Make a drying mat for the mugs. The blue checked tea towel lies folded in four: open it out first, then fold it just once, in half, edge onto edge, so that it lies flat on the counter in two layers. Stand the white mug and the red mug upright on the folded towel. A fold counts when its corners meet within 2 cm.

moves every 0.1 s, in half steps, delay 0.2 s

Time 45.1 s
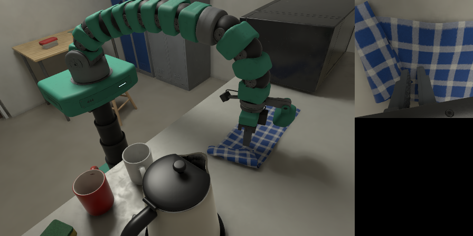C538 R543631379497600494542507590012e502542419

hold
hold
R500500500
hold
R498502501
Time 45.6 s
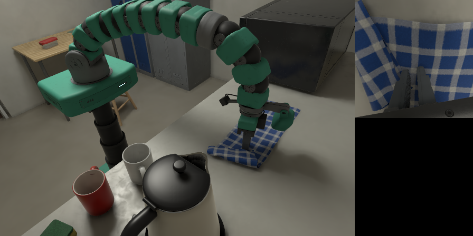C538 R543633379497600494542507590012e502543419

hold
R496504495500500500525
R492504484504500499500
R487504475506500498540
R485504475506500498532
R486506477504500499533
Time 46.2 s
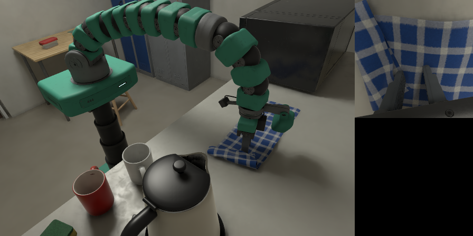C538 R542633376498600495542505591044e501544417

R484506472
R487506475500500500524
R486506471
R488506479
hold
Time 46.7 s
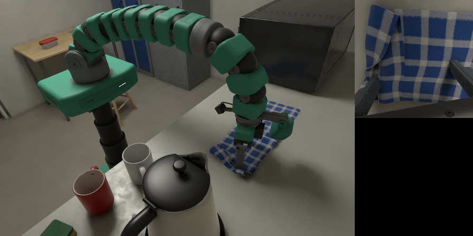C538 R539633370500600499542501591110e498546411

hold
hold
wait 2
R494468500498502501492
R487444500498508501490
R486450507498518501460
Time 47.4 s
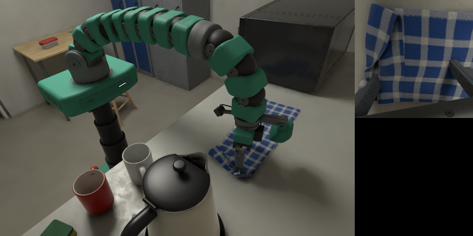C538 R538633368500600499542501591109e497547409

R487478513501526502460
R489490517501530502460
R487492517500530500460
R492494513500520500481
hold
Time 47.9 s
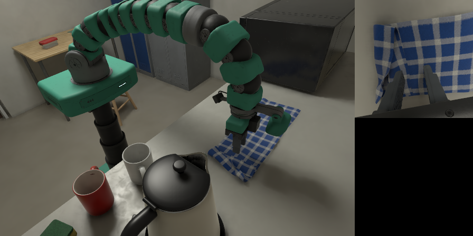C538 R535625371500600499560501580020e495539411

hold
hold
R490520508499498503500
R483540512
R486540509
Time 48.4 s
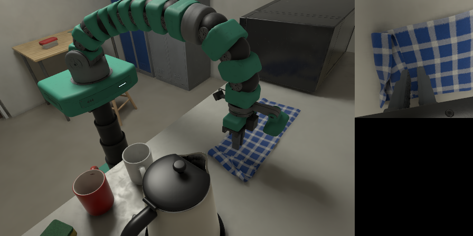C538 R534625372499600499564501576012e494537413

R494524502
R500512500
hold
hold
hold
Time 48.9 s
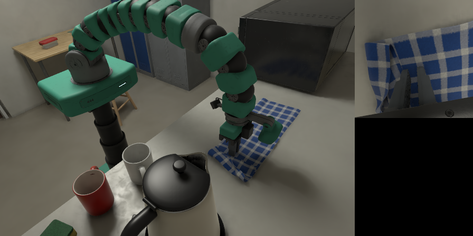C538 R532633373498600499564502577012e494540412

hold
R498500501
R498502501
hold
R497504499500500500524
R491504492
R483504482502500499540
R481504481502500499525
R480504479502500499532
R478504478
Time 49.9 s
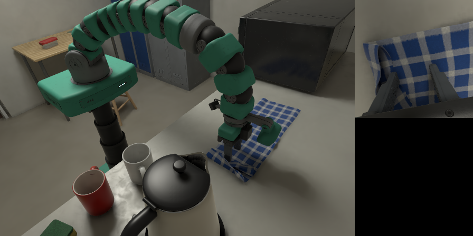C538 R530633371499600499564502577053e493541411

R478504478500500500525
R478504478
R480504479
R487504486
R491504492
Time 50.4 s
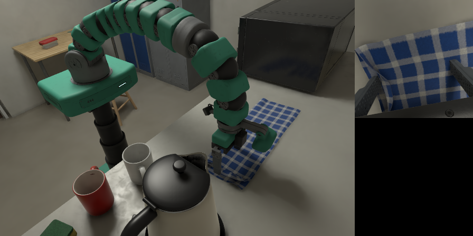C538 R526633366500600499564501577110e489541407

hold
hold
R499468496501496502497
R500442494501492502490
R502448493498480501500
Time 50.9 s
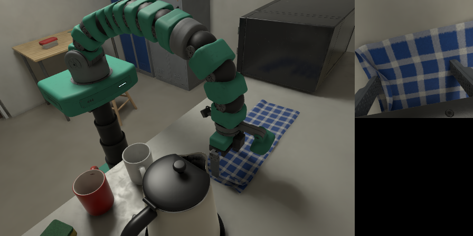C538 R524633364499600500563501577110e488541405

R502472493499470503492
R502486493499464504500
R502488493501464502491
R504488494501464502500
R504490492499464503492
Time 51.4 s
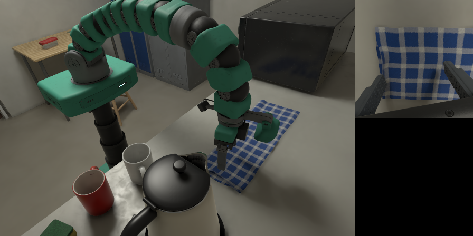C538 R525624362497600499543502590082e488536405

R504492492499464503500
R502492493499464503492
R501492491499464503500
R504492492499464503492
R501494489501466502500
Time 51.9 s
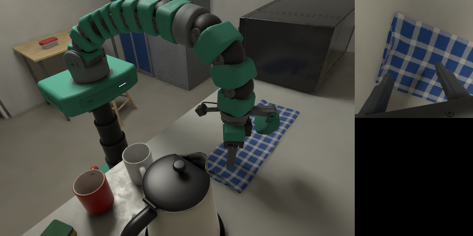C538 R526623360496600497514504599067e490535403

R501496489501464502495
R500498487499464504500
R499500485499464504495
R499502484501464504500
R496502482501466504495
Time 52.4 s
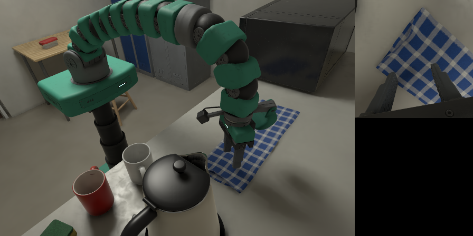C538 R527622357494600494476504597048e490536402

R498502482499466504500
R500502481499464504495
R497504480499464504500
R495506480499464504495
R499504484499464504500
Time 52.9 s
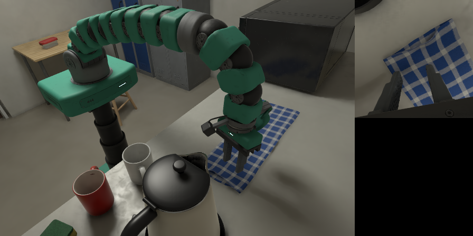C538 R526623351492599492445502584039e491540399

R496502482499468504500
R499500490501480502500
hold
R498496501500500500500
hold
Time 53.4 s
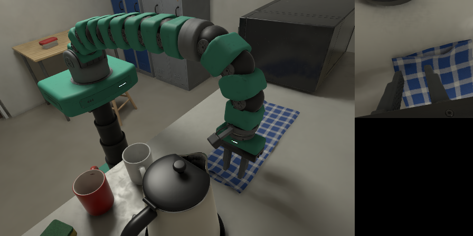C538 R526625348491599490426500567034e491544396

R498502501
R501520497
R504540494
R505540496
R502526499498498501500
hold
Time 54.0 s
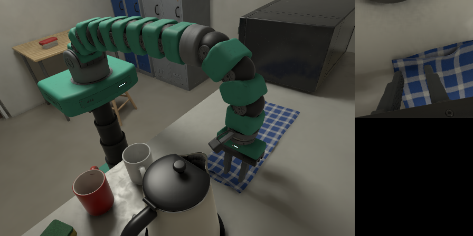C538 R527629347490599490426499567034e492549395

R498498501
hold
hold
hold
R498500501
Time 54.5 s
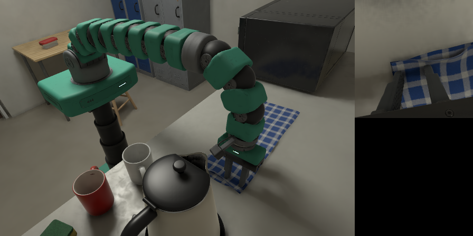C538 R527633347490599489425500566034e492551395

hold
R498502501
R498502501500500500490
R498500501500500500490
R498502501500502500490
R498502501500502500490
R498502501500500500490
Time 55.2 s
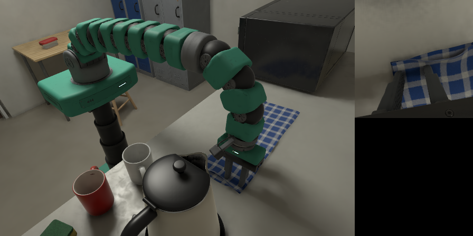C538 R527633347491599489425500566032e492551395

R498502501501500502490
R498502501501500502493
R498502501500500500493
R498502501500500500493
R499502503500500500495
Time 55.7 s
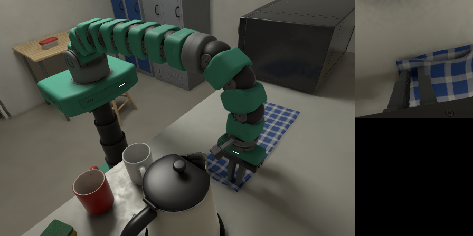C538 R527633346490599489425500567007e492551395

hold
hold
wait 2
R494488506502500499515
R489480510503502497536
R484488514503502497500
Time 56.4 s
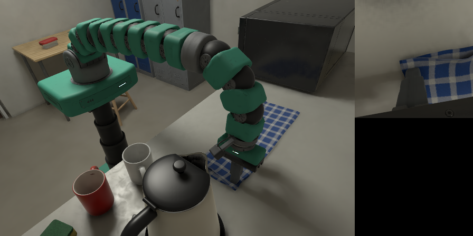C538 R527633347491599489426501567000e492551395

R486500513503502497500
R491510510
R495510504
hold
R499502503
